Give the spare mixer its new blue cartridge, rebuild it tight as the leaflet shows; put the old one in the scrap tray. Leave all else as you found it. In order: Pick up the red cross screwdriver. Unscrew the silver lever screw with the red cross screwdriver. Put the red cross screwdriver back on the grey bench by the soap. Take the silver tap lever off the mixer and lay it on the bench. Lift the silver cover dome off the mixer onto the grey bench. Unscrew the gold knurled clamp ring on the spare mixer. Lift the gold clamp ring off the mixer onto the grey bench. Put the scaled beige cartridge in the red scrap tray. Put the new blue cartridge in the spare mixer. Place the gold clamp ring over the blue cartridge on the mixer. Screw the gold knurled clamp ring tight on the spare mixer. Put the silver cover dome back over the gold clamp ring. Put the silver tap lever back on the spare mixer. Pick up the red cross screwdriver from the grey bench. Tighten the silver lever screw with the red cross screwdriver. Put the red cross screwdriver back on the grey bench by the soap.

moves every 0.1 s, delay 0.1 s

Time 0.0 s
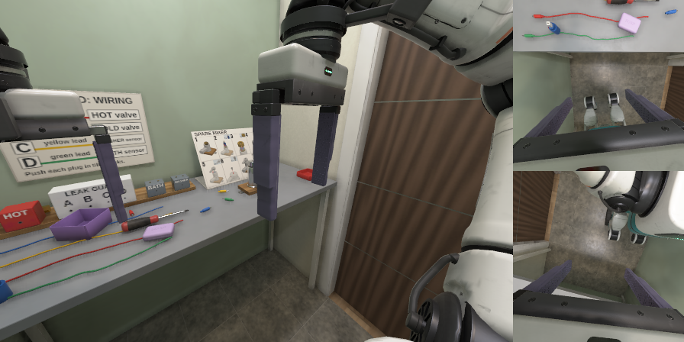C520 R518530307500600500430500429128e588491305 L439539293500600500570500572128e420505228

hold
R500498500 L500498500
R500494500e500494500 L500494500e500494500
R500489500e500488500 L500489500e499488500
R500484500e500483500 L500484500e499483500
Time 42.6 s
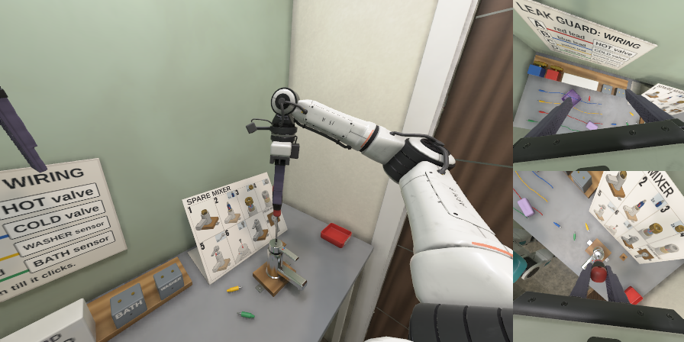C520 R518562363496600500509500600031e583525333 L403526303484595527541481589128e415503221

R499505501500446501500e499503502
R499505500500446501500e500503501
R499505500500445501500e499504501
R499505500500445501500e499503502
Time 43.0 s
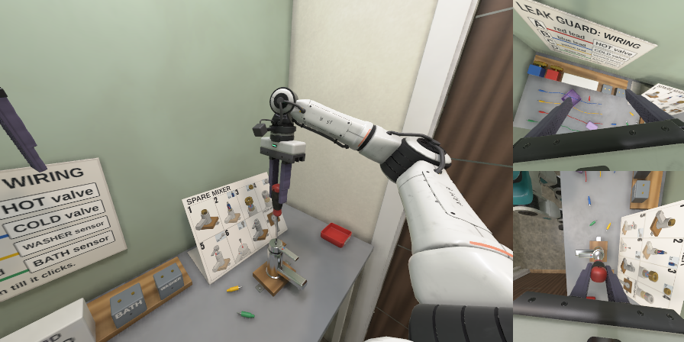C520 R518561362498600498426500567031e581524333 L403526303484595527541481589128e415503222

R499505501499446501500e499502502
R499505501499446501500e498502501
R500505500499446501500e498503501
R500504500499446501500e499504501
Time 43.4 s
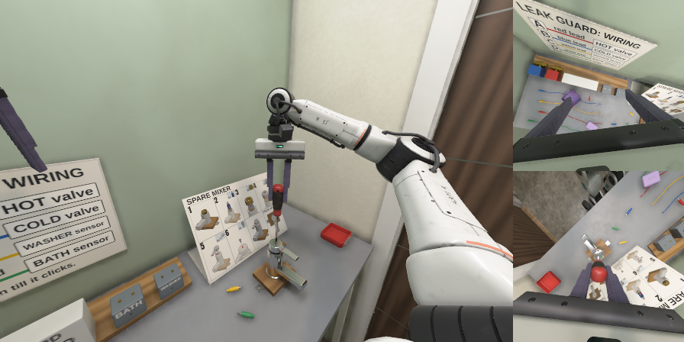C520 R518561362501600497400501492031e579524334 L403526303484595527541481589128e416503221

R500504500499447501500e499503501
R500504500499452501500e499502501
R499504500499459501500e500502501
R499504500499476500500
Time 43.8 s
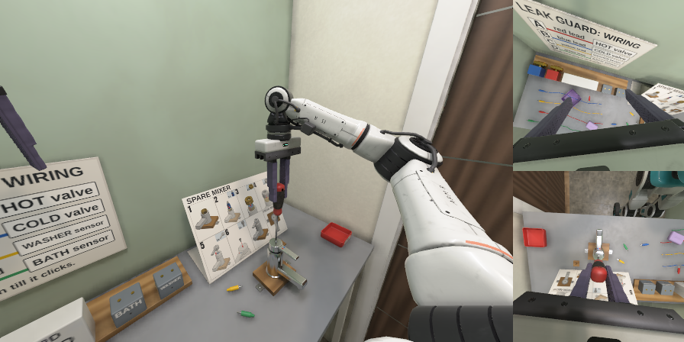C520 R519561362503600498430501429031e578524334 L403525303484595527541481589128e416503222

R499504500499491500500
hold
hold
R500504500499494501500
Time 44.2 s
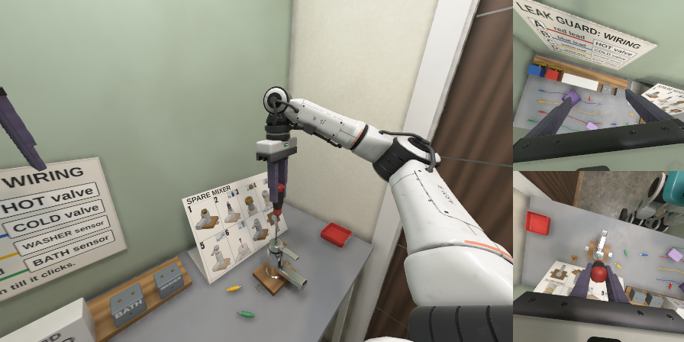C520 R519561362504600498435501424031e578524335 L403526303484595527541481589128e416503221

R500504500499489501500
R500504500499492501500
hold
hold
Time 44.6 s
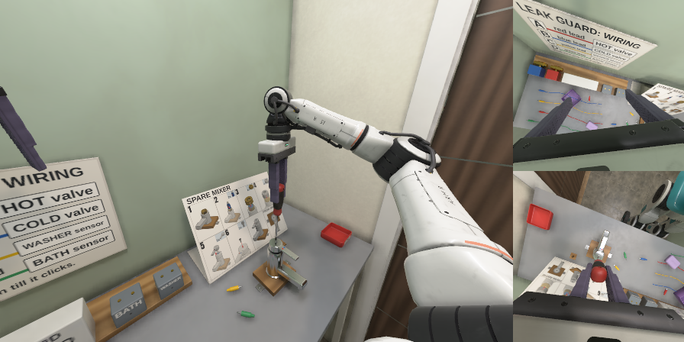C520 R519561362504600498443501418031e578525335 L403526303484595527541481589128e416503221

R500504500499499500500
R500502500499500500500
R500501500499505500500
R500499499499512501500
R500497499499523501500
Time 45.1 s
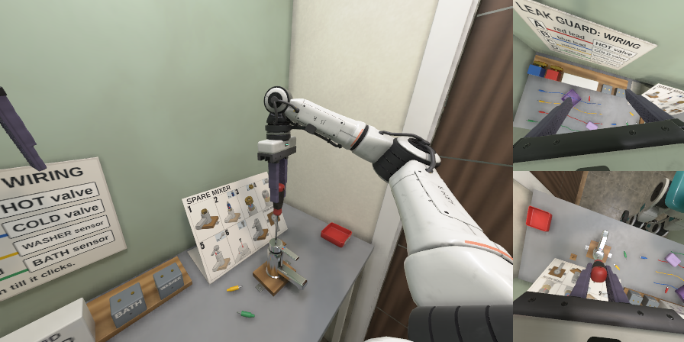C520 R519561362503600497438500421031e578525334 L403526303484595527541481589128e416503221

R500496499500535500500
R499498500500544500500e502496498
R499499500500550500500e503496498
R500499500500552500500e503499498
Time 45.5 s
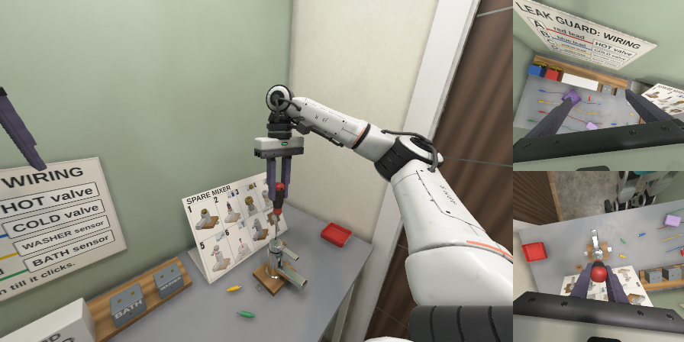C520 R518560362501600496403500478031e579524334 L403526303484595527541481589128e416503221

R500500500500553500500e504500498
R499500500500553500500e504500498
R499500501500553500500e504500498
R500500501500553500500e504500498
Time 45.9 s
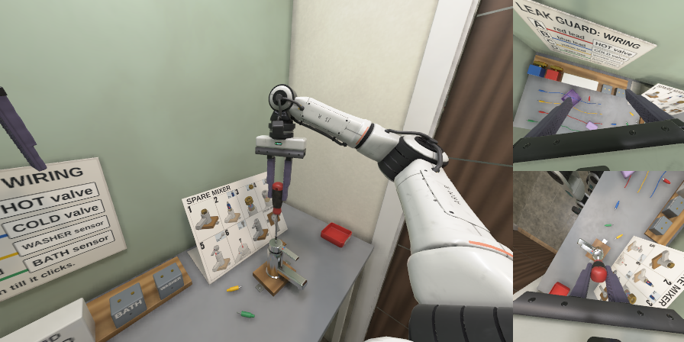C520 R518560362498600497412500547031e580524333 L403526303484595527541481589128e416503221

R500500500500553500500e504500498
R499500500500553500500e504500498
R499500501500553501500e503499499
R500500501500554500500e503499498
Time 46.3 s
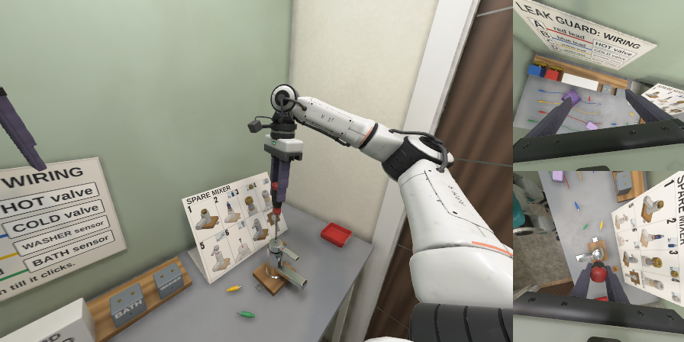C520 R517561363496600500484500599031e582524332 L403526303484595527541481589128e415503221

R501500500500554500500e502499498
R500499500500553500500e501498499
R500499501500553500500e500497499
R500500501500553500500e500497499
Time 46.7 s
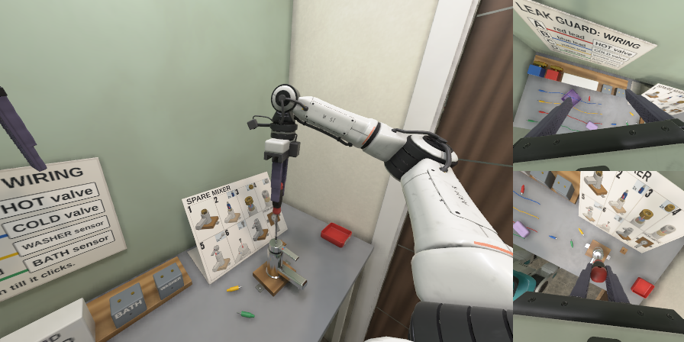C520 R518560363497600502553500585031e583523332 L403526303484595527541481589128e416503221

R500500500500553500500e499497499
R501500500500553500500e498496499
R501500500500553500500e498495500
R500500500500553500500e497495500
